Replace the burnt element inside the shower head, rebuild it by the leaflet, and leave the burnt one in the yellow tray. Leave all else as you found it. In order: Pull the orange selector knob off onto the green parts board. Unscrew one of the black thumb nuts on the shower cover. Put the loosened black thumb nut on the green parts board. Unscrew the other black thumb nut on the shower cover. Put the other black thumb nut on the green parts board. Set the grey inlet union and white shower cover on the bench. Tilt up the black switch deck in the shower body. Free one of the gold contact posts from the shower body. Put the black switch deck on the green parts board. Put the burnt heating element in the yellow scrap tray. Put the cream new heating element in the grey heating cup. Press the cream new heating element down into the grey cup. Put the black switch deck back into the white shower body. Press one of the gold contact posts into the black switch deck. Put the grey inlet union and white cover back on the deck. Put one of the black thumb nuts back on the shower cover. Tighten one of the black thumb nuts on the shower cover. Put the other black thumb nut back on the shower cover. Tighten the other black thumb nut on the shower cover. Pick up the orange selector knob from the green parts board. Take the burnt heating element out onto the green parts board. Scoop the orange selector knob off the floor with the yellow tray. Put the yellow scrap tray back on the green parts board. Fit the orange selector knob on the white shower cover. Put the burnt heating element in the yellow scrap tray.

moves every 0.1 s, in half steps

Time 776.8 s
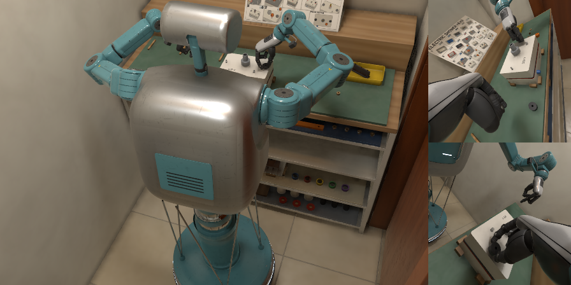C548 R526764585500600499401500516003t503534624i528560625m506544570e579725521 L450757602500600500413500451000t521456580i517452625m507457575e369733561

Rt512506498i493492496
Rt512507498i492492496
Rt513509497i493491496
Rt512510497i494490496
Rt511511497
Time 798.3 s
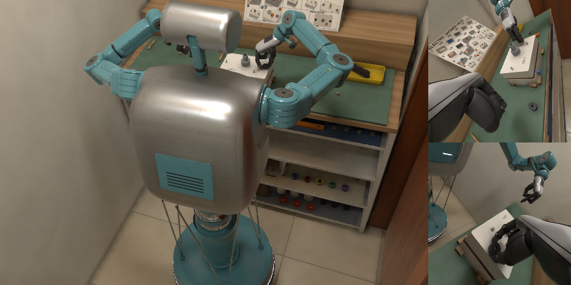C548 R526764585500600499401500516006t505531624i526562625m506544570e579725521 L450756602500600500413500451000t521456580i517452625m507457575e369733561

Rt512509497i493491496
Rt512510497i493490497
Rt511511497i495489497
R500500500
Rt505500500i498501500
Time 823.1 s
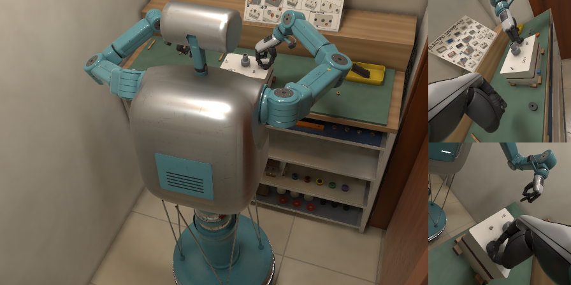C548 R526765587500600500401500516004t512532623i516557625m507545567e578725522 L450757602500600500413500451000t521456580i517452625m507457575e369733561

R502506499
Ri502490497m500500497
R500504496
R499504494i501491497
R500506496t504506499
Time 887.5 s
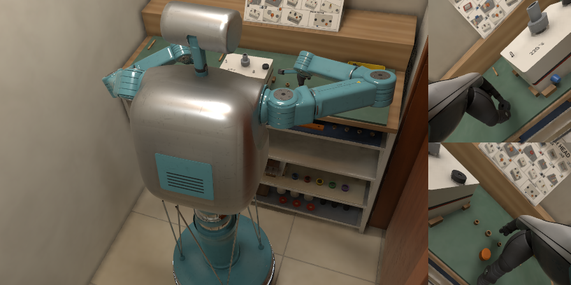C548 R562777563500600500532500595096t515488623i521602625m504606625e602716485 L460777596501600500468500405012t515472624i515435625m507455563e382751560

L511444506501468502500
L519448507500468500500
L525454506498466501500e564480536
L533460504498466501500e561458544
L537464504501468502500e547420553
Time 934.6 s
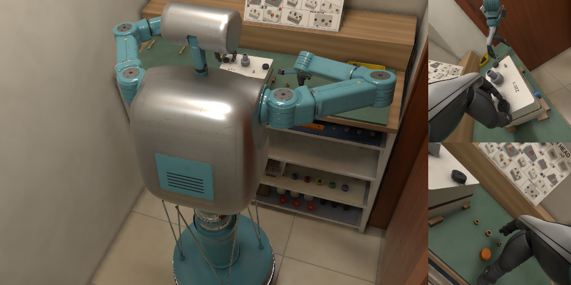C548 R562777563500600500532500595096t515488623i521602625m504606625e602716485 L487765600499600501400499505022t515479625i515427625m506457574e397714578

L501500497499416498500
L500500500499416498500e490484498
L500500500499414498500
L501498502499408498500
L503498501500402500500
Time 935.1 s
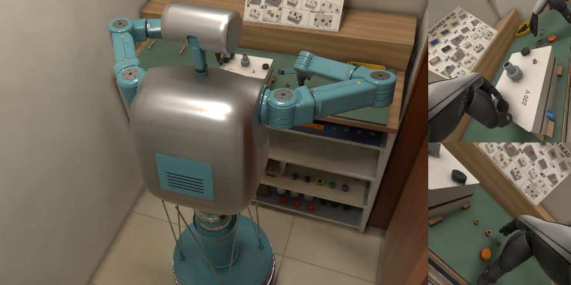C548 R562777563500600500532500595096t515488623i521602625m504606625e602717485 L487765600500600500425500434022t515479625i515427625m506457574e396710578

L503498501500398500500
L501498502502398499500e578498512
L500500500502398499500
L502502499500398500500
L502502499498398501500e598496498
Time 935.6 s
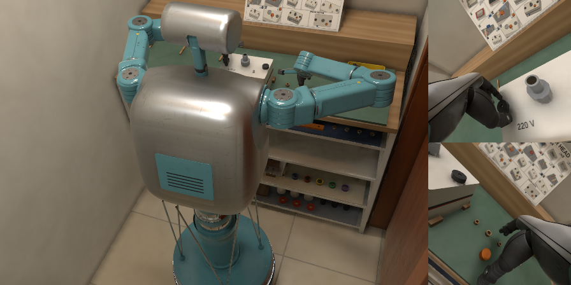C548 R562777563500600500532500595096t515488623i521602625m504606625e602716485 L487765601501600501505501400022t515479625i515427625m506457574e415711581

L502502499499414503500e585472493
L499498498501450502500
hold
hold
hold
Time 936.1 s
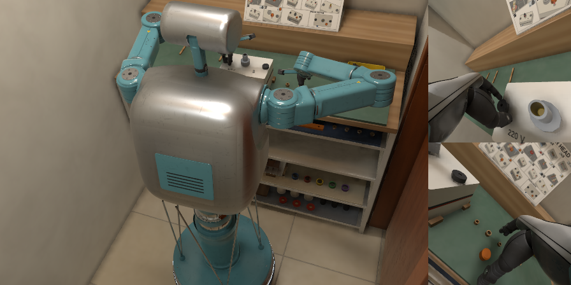C548 R562777563500600500532500595096t515488623i521602625m504606625e602716485 L487765601501600501544501410022t515479625i515427625m506457574e425707580

Lt500498500i500502500
Lt500494500i500505500
Li500505500
Lt500495500i500506500
Lt500495500i500506500
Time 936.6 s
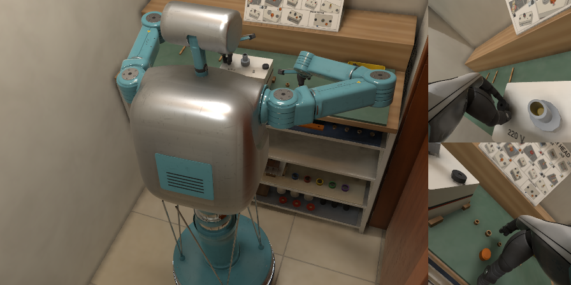C548 R562777563500600500532500595096t515488623i521602625m504606625e602716485 L487765600501600501543501410015t515474625i515431626m506457574e426707580

Lt500496500i500501500
Lt500495500
Lt500498499i501506499
Lt501494498i502511498m500500498
Lt501490497i502516496m500500497
Lt501489497m500500497
L502500499m500500497
Lm500500497
Lm500500497
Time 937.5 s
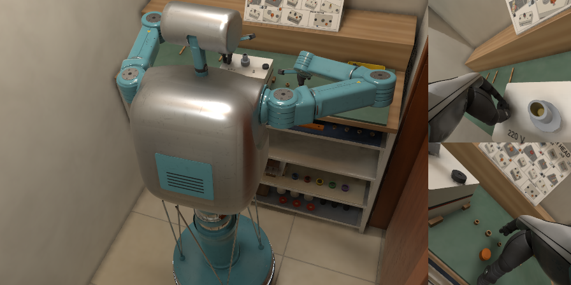C548 R562777563500600500532500595096t515488623i521602625m504606625e602716485 L487765601500600501543501410010t515471624i515434626m506457570e426707580

Lt501489497m500500497
hold
Lm500500497
hold
L502500499498514501500m500500497
L500500500498552501500
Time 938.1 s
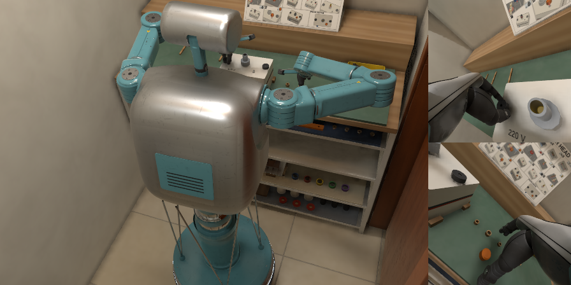C548 R562777563500600500532500595096t515488623i521602625m504606625e602716485 L487765601500600500536500407010t515470624i515434626m506457565e425707580

L498498501500584500500e425484504
L498498501502598499500m500499499
L500500500500600500500
L500500500500600500500e412498493
L500500500500600500500
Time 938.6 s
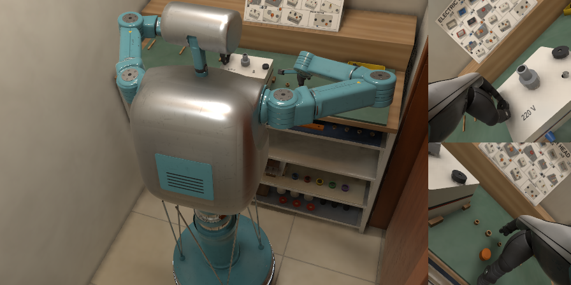C548 R562777563500600500532500595096t515488623i521602625m504606625e602716485 L487765600500600501452500412011t515471624i515435625m506456563e404705580

L500500500500602500500
L500500500499598498500e455492488
L501500502499590498500
L501500502500584500500
L501500502500582500500
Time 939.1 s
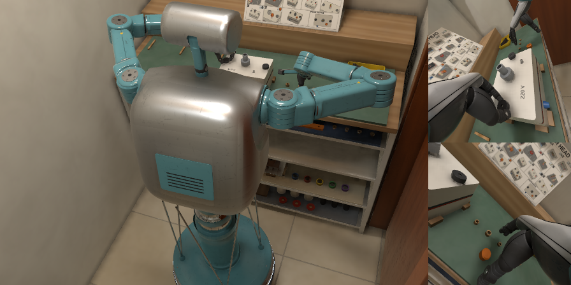C548 R562777563500600500532500595096t515488623i521602625m504606625e602717485 L487765600500600500403500475011t516472624i515435625m506456563e394705578

L502500504500580500500e516550506
L503502501500584500500
L500502500500592500500
L500502500500600500500
L500502500500602500500
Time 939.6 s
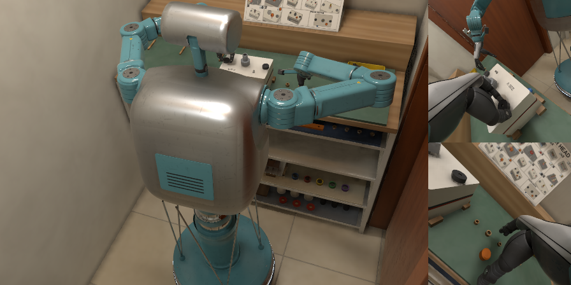C548 R562777563500600500532500595096t515488623i521602625m504606625e602716485 L487765600501600500414501552011t517472624i515436625m506456563e404716580

L500500500500588500500
L500500500501550502500t497488497i502511497m500499499
hold
hold
hold
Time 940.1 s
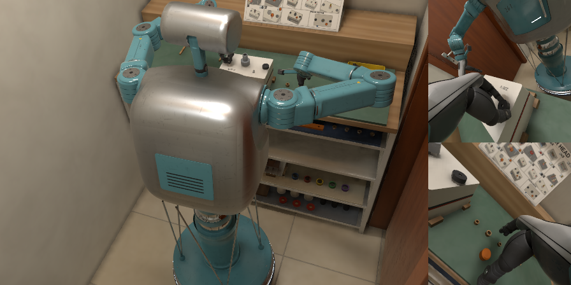C548 R562777563500600500532500595096t515488623i521602625m504606625e602716485 L487765600501600500434501575012t516472624i515435625m506455562e416717581

Lt498489497i501510497
Lt499495499i500504499
Lt500501500i500499500
hold
Lt500502500i501498500
Lt499502500i500498500
Lt500505500i500495500m500500501
Lt499506500i500494500m500501505
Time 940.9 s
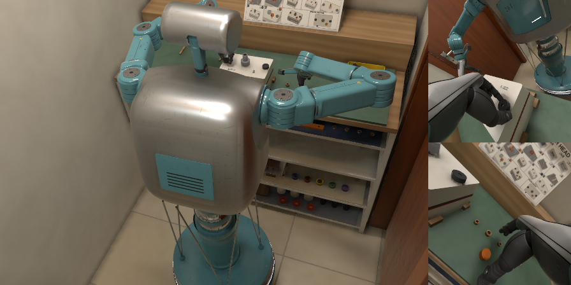C548 R562777563500600500532500595096t515488623i521602625m504606625e602716485 L487765600501600500434500575019t516476625i515430626m506455563e416717581

L500500500t499504500i500496500m500501506
Lm500500506
L500500500500498500500m500500506
L500500500500468500500m500500505
L500502500500430500500m500501504e428494496
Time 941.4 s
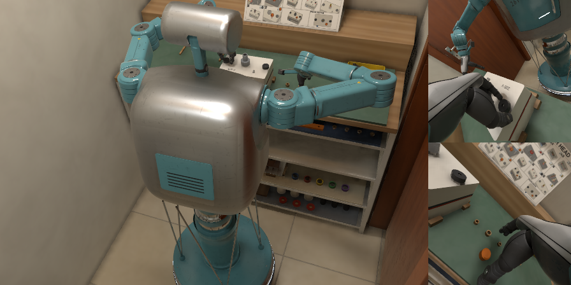C548 R562777563500600500532500595096t515488623i521602625m504606625e602716485 L487765600500600501423500564023t516479625i515428626m506456572e414717581

L497500499500406500500m500500502
L497498499499400498500
L499500498499404498500m500500501e432472488
L501500497499412498500
L501498497499416498500
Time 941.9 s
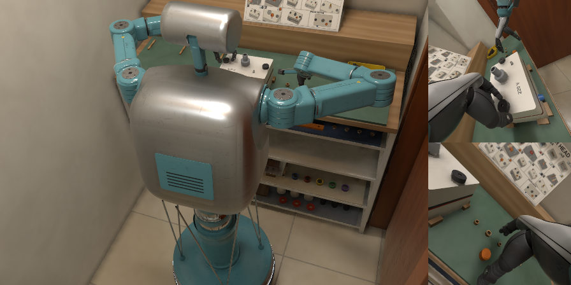C548 R562777563500600500532500595096t515488623i521602625m504606625e602716485 L487765600499600501401499487022t516479625i515428626m506456574e395711578

L499500498499416498500
L500500500499416498500
L500500500499410498500
L502498499500402500500
L503498501502398499500
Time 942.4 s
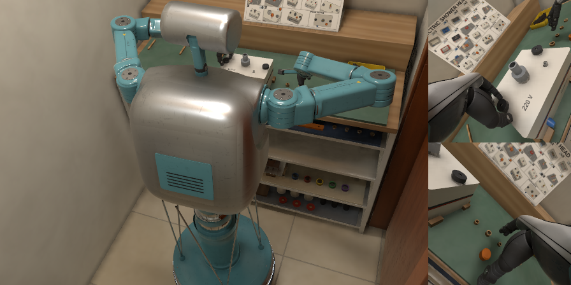C548 R562777563500600500532500595096t515488623i521602625m504606625e602716485 L487765600500600500441500420022t516479625i515428626m506456574e397708579

L503500501502398499500
L503500501500398500500
L500500500500398500500e592504508
L500500500500398500500
L499500498499406503500e589490496
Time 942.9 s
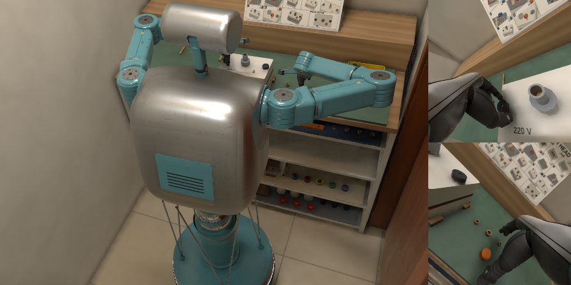C548 R562777563500600500532500595096t515488623i521602625m504606625e602717485 L487765601502600501526500403022t516479625i515428626m506456574e418709581

L499500498499438503500
hold
hold
hold
hold
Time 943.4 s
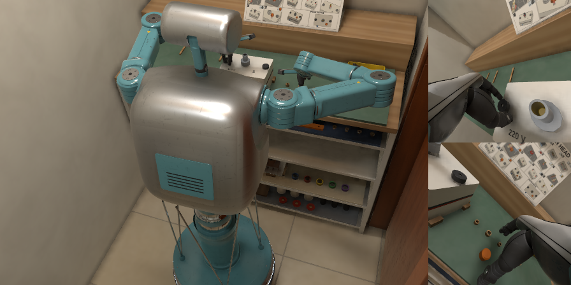C548 R562777563500600500532500595096t515488623i521602625m504606625e602717485 L487765600500600501543500410022t516479625i515428626m506456574e425708580

Lt500495500i500505500
hold
Lt500495500i500505500
Lt500495500i500506500
Lt499496500i499501500
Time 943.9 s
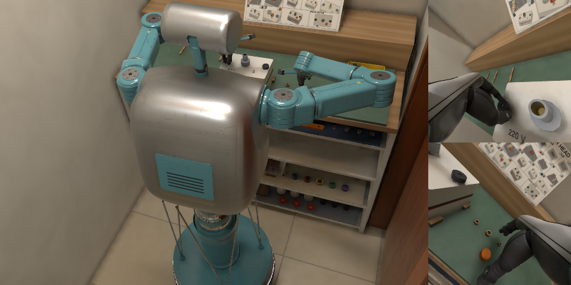C548 R562777563500600500532500595096t515488623i521602625m504606625e602717485 L487765600500600501543500410014t516473625i515432626m506456574e425708580

Lt499495500
Lt500498499i500505499
Lt500494498i501510498m500500499
Lt501491497i502514496m500500497
Lt501489497i502514496
Lm500500497
Lm500500497
Lt501489497m500500497
Lm500500497
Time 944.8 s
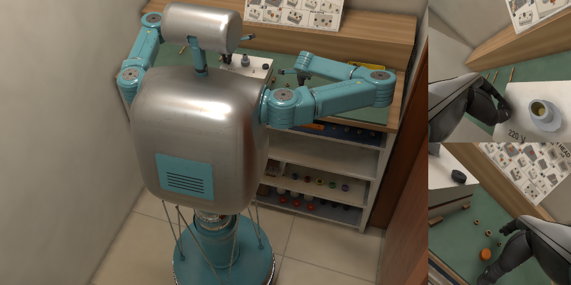C548 R562777563500600500532500595096t515488623i521602625m504606625e602717485 L487765601500600501543500410011t515472624i515434625m507456569e425708580

hold
Lm500500497
hold
L499500498500506500500
L500500500500538500500m500500497e468486502
L501500502500576500500
L501500502500596500500t501491498i502511497m500499498
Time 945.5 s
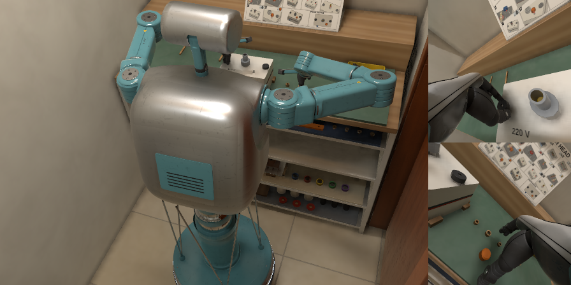C548 R562777563500600500532500595096t515488623i521602625m504606625e602716485 L487765601500600500518500402011t516471624i515434625m507456564e419706580

L501502502500600500500t500495499i501508498e411494498
L502500499500600500500t500493498
L502500499500600500500t500491498i501509498
L500502500499600498500t500492498i501508498e432500488
L500500500499600498500t500493499i501507499
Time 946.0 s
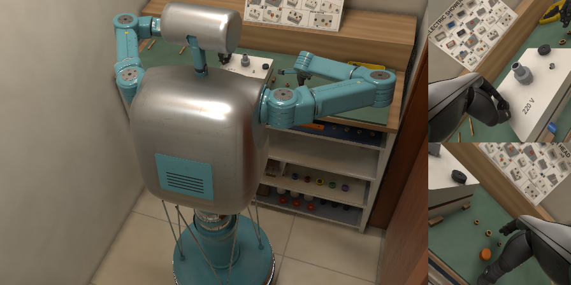C548 R562777563500600500532500595096t515488623i521602625m504606625e602716485 L487765600500600500435500424012t516472624i515435625m507455563e398705579

L500500500500594500500t500492498i501508498e470492492
L500502500500586500500t500491498i501510498
L502502499500580500500t501490497i502511497
L502502499500580500500t500489497i502512497e511544504
L502502499500582500500t500488497e526560508
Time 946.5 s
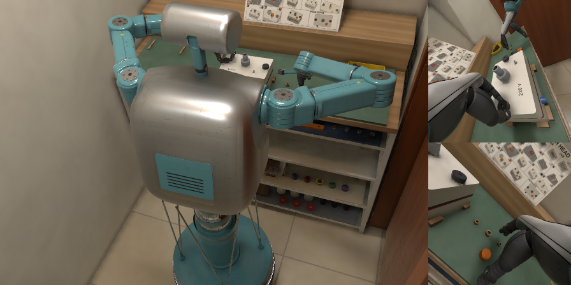C548 R562777563500600500532500595096t515488623i521602625m504606625e602716485 L487765600500600501400500491012t516472624i515435625m507455563e395709578

L499502498500590500500
L500502500500598500500
L500502500500602500500
L501502497500596500500
L501502497501562502500
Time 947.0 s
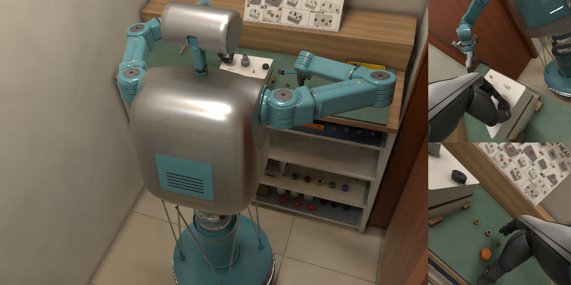C548 R562777563500600500532500595096t515488623i521602625m504606625e602717485 L487765600501600500426501567012t516472624i515435625m507455563e412718581

L501502497501526502500
hold
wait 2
Lt500494499i501505499
Lt499500500i500500501
Lt500501500i500499500
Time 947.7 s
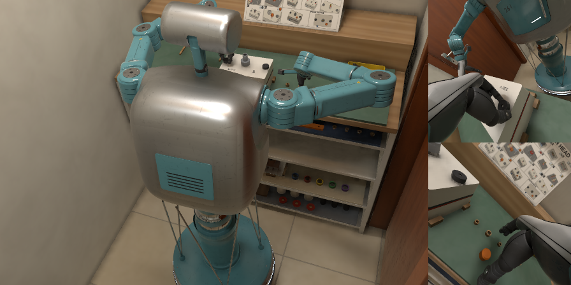C548 R562777563500600500532500595096t515488623i521602625m504606625e602717485 L487765600501600500434501575013t516473624i515435626m507455563e416718581

L500502500t500501500i500498500
Lt500502499i500498499
Lt500502500i500497500
Lt500505500i500494500m500501504
Lt499504500m500502507
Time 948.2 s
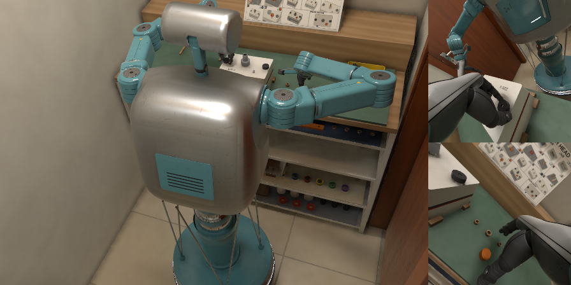C548 R562777563500600500532500595096t515488623i521602625m504606625e602717485 L487765600501600500434500575018t516477624i515432625m507455564e416718581

Lm500502508
Lt499501500i500498500m500500506
L500500500500478500500m499499504e478492499
L501500502500440500500m499499503
L499500503500410500500
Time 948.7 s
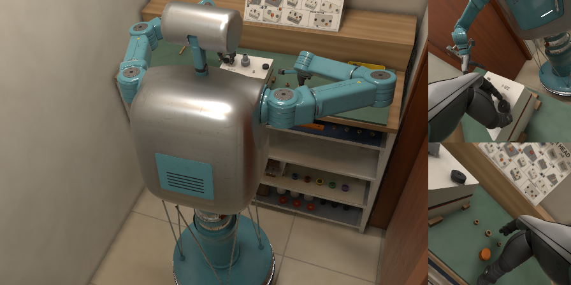C548 R562777563500600500532500595096t515488623i521602625m504606625e602716485 L487765600500600501421500562023t515480624i515427625m506456573e411717580

L498502501500400500500m500500501e413484490
L500502500499402498500
L500500500499410498500
L500500500499414498500
L499502498499416498500
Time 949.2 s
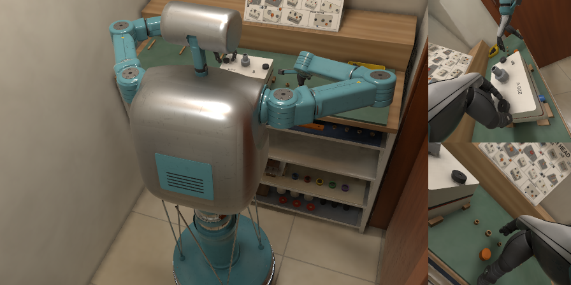C548 R562777563500600500532500595096t515488623i521602625m504606625e602716485 L487765601499600501401500483023t515480624i515427625m506456574e395711578

L499502498499416498500
L499500498499412498500
L503500501500404500500
L503502501500400500500
L503502501500398500500e570500513
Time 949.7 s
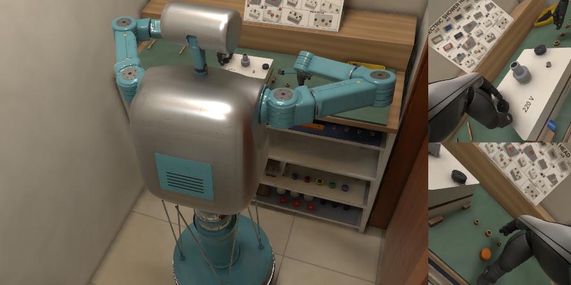C548 R562777563500600500532500595096t515488623i521602625m504606625e602716485 L487765600500600500444500417023t515480624i515427625m506456574e400709579

L501502502500398500500
L500502500500398500500
L500502500500398500500e594508502
L502502499498400501500e596494497
L501502497499428503500e573486495
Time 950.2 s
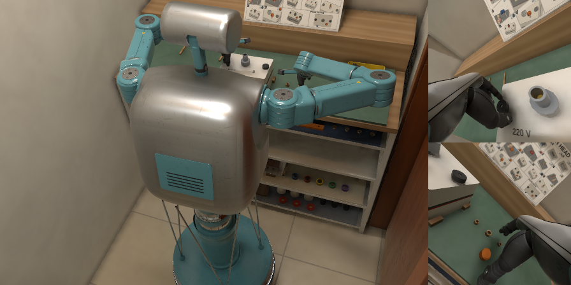C548 R562777563500600500532500595096t515488623i521602625m504606625e602716485 L487765601501600501530500405023t515480624i515427625m506456574e421709580

L499502498499466503500
hold
hold
hold
L502502499
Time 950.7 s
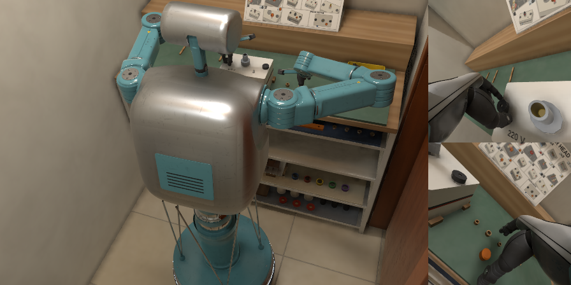C548 R562777563500600500532500595096t515488623i521602625m504606625e602716485 L487765601500600500544500410023t515480624i515427625m506456574e425708580

Lt500499500i499501500
Lt500495500i499505500
Li500505500
Li500506500
Lt500496500i500507500
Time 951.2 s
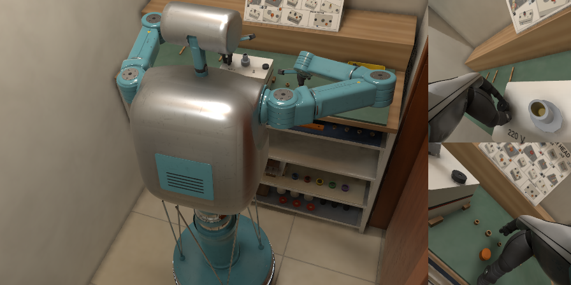C548 R562777563500600500532500595096t515488623i521602625m504606625e602716485 L487765601500600500544500410017t515475624i515431626m506456574e426708580

Lt500496500
Li500502499
Lt500496500
Lt500496500
Lt500496500
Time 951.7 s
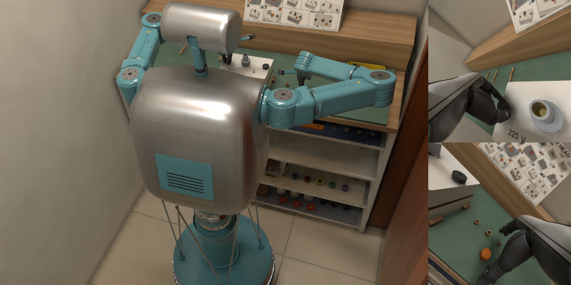C548 R562777563500600500532500595096t515488623i521602625m504606625e602716485 L487765601500600500544500410012t516471625i515431626m506456574e426708580

Lt500495500i500501500
Lt500495500
Lt500495500
Lt500498499i500503499
L499506503t500493498i500508498m500500499
L497508504t500488496i501513497m500500497
Lt500486496i501513497
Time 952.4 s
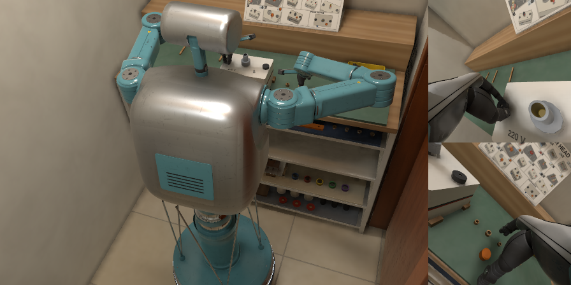C548 R562777563500600500532500595096t515488623i521602625m504606625e602716485 L487765601500600500544500410007t515468625i516436625m506456573e426708580

Lt501487496m500500497
Lm500500497
Lm500500497
Lm500500497
Lm500500497
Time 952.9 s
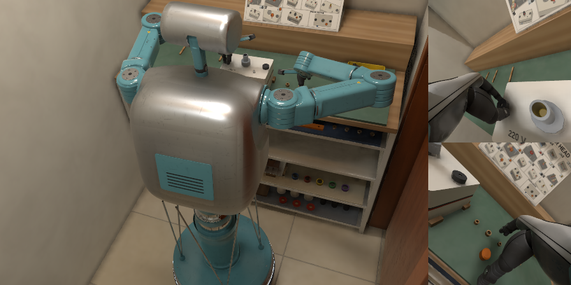C548 R562777563500600500532500595096t515488623i521602625m504606625e602716485 L487765600500600500544500410006t515468624i515437625m507456568e425708580

L502504504500508500500m500500497
L502504504500534500500m500500497
L501504502501550502500m500500497
L499504503503544501500e463490502
L501504502502530499500m499499498
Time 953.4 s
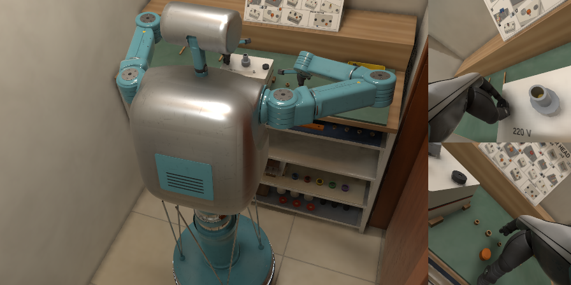C548 R562777563500600500532500595096t515488623i521602625m504606625e602716485 L487766600500600500519500402006t516467624i515437625m507456564e419707581

L500504504500524500500
L500504504501524502500
L500502504501524502500
L502502504500522500500
L501502502500494500500
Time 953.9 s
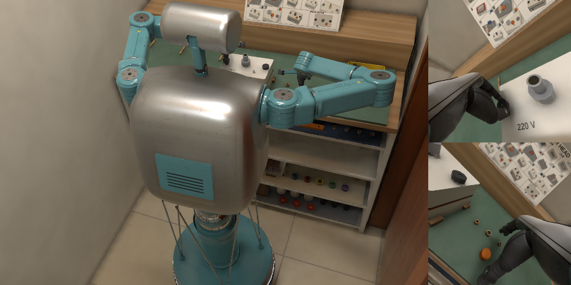C548 R562777563500600500532500595096t515488623i521602625m504606625e602716485 L487765600500600500499500400006t516468624i515437625m506455562e414706581

hold
hold
hold
hold
hold
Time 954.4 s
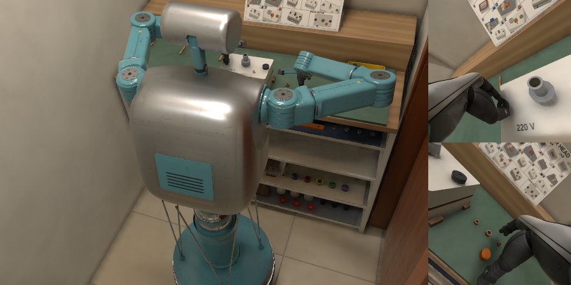C548 R562777563500600500532500595096t515488623i521602625m504606625e602716485 L487765600500600500505500400006t515468624i515437625m506455562e415707581

L501502502500526500500
L501502502500550500500
L499502503500562500500e445494497
L501502502500564500500
L501502502500564500500
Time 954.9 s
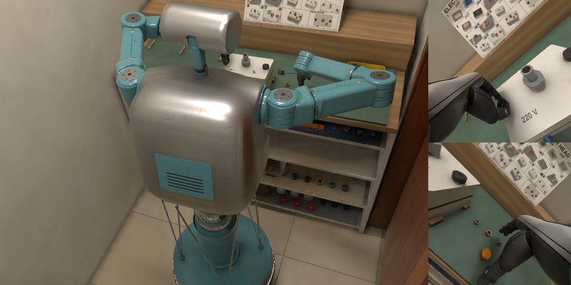C548 R562777563500600500532500595096t515488623i521602625m504606625e602716485 L487765600500600500467500406006t516468624i515437625m506455562e406706580

L501500502502560499500
L501500502502546499500
L501500502499532498500
L501502502499524498500e485494496
L501502502500522500500
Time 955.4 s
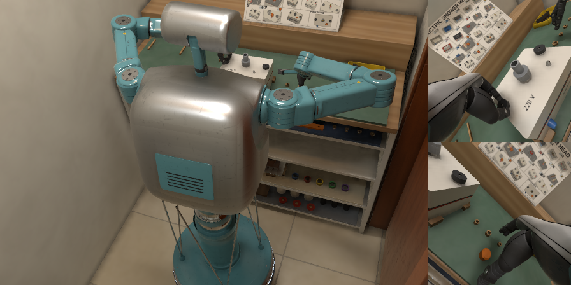C548 R562777563500600500532500595096t515488623i521602625m504606625e602716485 L487765601500600500434500425006t516468624i515437625m506455562e397706579

L501500502500520500500
L501500502500524500500
L500502500500538500500
L500502500500552500500
L500502500500560500500
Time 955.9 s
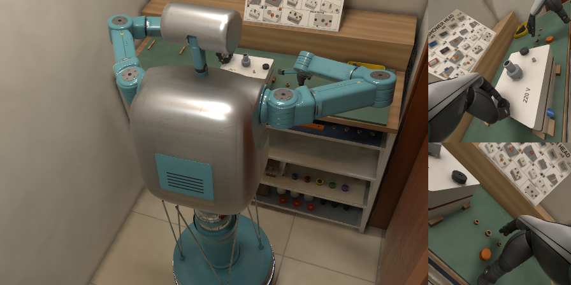C548 R562777563500600500532500595096t515488623i521602625m504606625e602716485 L487765600500600500415500448006t516467624i515437625m506455562e394706578

L503502501500562500500
L503502501500564500500
L503502501500564500500
L503502501500564500500
L503500501500564500500
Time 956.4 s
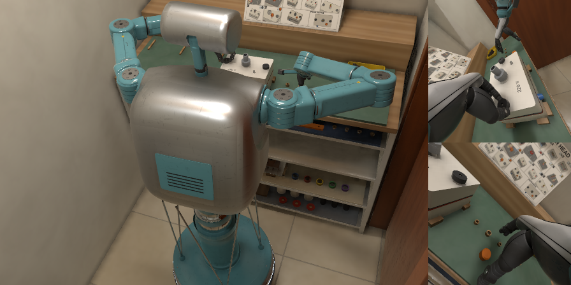C548 R562777563500600500532500595096t515488623i521602625m504606625e602716485 L487765601500600500400500501006t516467624i515437625m506455562e396711578

L502500499500564500500
L502500499500564500500e545514507
L502500499500564500500
L502498499500564500500
L501498497501564502500
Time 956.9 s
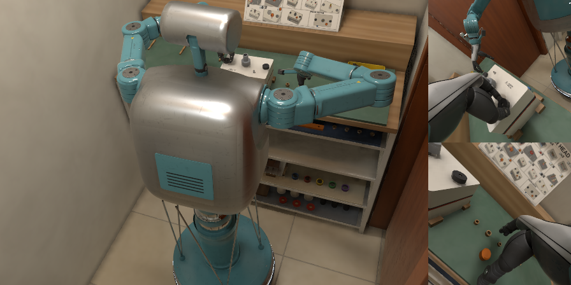C548 R562777563500600500532500595096t515488623i521602625m504606625e602716485 L487765601501600500416501554006t516467624i515437625m506455562e408715580

L499498498501560502500
L499498498501538502500
L499498498499516503500
hold
hold
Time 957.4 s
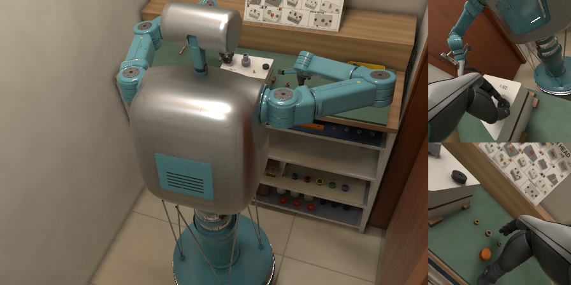C548 R562777563500600500532500595096t515488623i521602625m504606625e602716485 L487765601500600499435501576006t516467624i515437625m506455562e417716580

Lt500491498i501507498
Lt500497499i500502499
Lt500501500i500499500
Lt500501500i500499500
Lt500502500i500498500
L500500500t500502500i500498500
Lt500507500i500494500m500500502
Lt500509500i500492501m500501506
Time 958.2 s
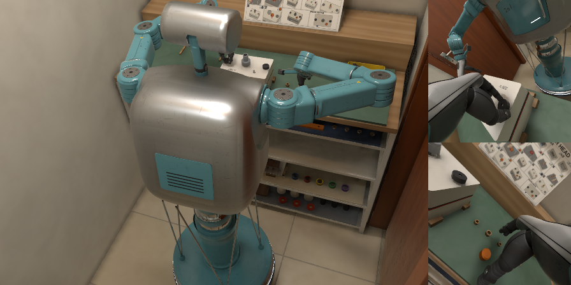C548 R562777563500600500532500595096t515488623i521602625m504606625e602716485 L487765600500600500435500576014t515473624i515431625m506455563e417716580

Li500494500m500501509
Li500498500m500501508
Lm500500506
Lm500500502
L500500500500494500500m500500502
